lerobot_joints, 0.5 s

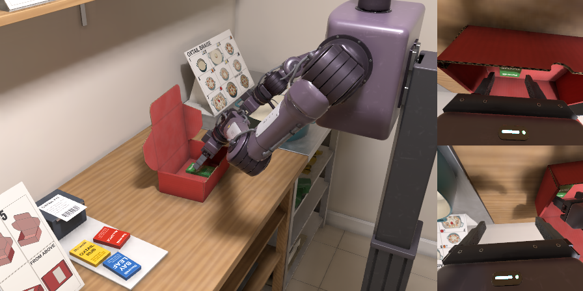R joints 28 70 -61 114 -18 -40 89, 515 -267 146, 67 5 -74, -8 100 0, 110. L joints 35 0 -70 64 -3 -68 78, 552 -82 49, 54 6 -84, -11 99 0, 67. Torso joints 909. Base. Camera -135 1123 885, 40 -78 -49, -88 -47 2
{"right_j1.pos": 28.0, "right_j2.pos": 69.8, "right_j3.pos": -61.1, "right_j4.pos": 114.4, "right_j5.pos": -17.7, "right_j6.pos": -40.1, "right_j7.pos": 89.0, "right_grip.pos": 100, "left_j1.pos": 35.3, "left_j2.pos": 0.0, "left_j3.pos": -70.0, "left_j4.pos": 64.2, "left_j5.pos": -3.0, "left_j6.pos": -67.9, "left_j7.pos": 78.2, "left_grip.pos": 61, "t1.pos": 909.2, "forward.pos": 0.0, "left.pos": 0.0, "turn_left.pos": 0.0}

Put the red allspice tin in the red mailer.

{"right_j1.pos": 28.0, "right_j2.pos": 69.8, "right_j3.pos": -61.1, "right_j4.pos": 114.4, "right_j5.pos": -17.8, "right_j6.pos": -40.2, "right_j7.pos": 89.0, "right_grip.pos": 100, "left_j1.pos": 30.2, "left_j2.pos": 11.1, "left_j3.pos": -59.0, "left_j4.pos": 86.5, "left_j5.pos": -8.3, "left_j6.pos": -78.2, "left_j7.pos": 73.1, "left_grip.pos": 68, "t1.pos": 909.1, "forward.pos": 0.0, "left.pos": 0.0, "turn_left.pos": 0.0}
